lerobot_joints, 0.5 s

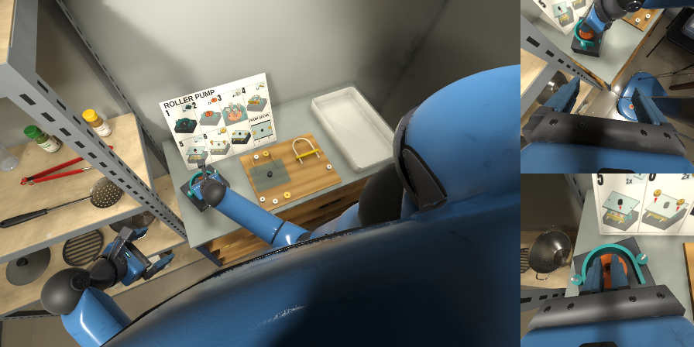R joints -28 0 87 -20 -45 -150, 550 -29 95, 70 9 -70, 13 -99 -1, 17. L joints 14 -23 141 33 -102 107, 335 155 255, 32 -48 -82, -92 -36 -15, 94. Torso joints 845. Camera 86 -31 912, 41 -22 -88, -48 -88 0
{"right_j1.pos": -27.8, "right_j2.pos": 0.3, "right_j3.pos": 86.5, "right_j4.pos": -20.3, "right_j5.pos": -45.2, "right_j6.pos": -150.4, "right_grip.pos": 18, "left_j1.pos": 13.8, "left_j2.pos": -23.0, "left_j3.pos": 141.2, "left_j4.pos": 33.5, "left_j5.pos": -102.4, "left_j6.pos": 106.7, "left_grip.pos": 100, "t1.pos": 845.0}

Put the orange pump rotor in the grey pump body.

{"right_j1.pos": -27.8, "right_j2.pos": 0.7, "right_j3.pos": 83.8, "right_j4.pos": -21.2, "right_j5.pos": -42.9, "right_j6.pos": -149.2, "right_grip.pos": 0, "left_j1.pos": 13.8, "left_j2.pos": -23.0, "left_j3.pos": 141.2, "left_j4.pos": 33.5, "left_j5.pos": -102.4, "left_j6.pos": 106.7, "left_grip.pos": 100, "t1.pos": 845.0}
